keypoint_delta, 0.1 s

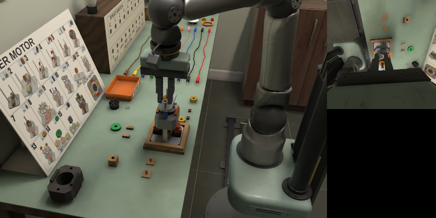R 4 433 654, 0 100 0, -98 0 21, 14. Camera 597, 0 58 81, 100 0 0

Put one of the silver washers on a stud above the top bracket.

R500506500496500501504500499
